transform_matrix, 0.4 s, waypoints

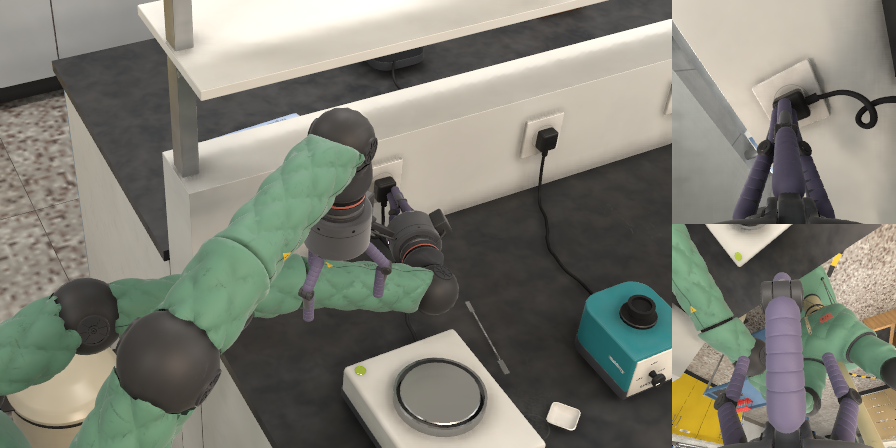R 495 11 337, 0 0 -100, 0 -100 0, 102. L 804 356 135, 27 96 -4, 0 -4 -100, 2. Camera -19 -892 1351, 37 66 -65, 89 -46 4
right matrix: 1.000 0.000 -0.002 0.495 0.000 -1.000 -0.001 0.011 -0.002 0.001 -1.000 0.337; gripper: 0.102
left matrix: 0.962 0.000 0.273 0.804 -0.273 -0.040 0.961 0.356 0.011 -0.999 -0.039 0.135; gripper: 0.002

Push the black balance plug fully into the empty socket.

right matrix: 1.000 -0.001 -0.002 0.495 -0.001 -1.000 -0.001 0.010 -0.002 0.001 -1.000 0.337
left matrix: 0.962 0.000 0.273 0.804 -0.273 -0.041 0.961 0.364 0.011 -0.999 -0.039 0.135; gripper: 0.000
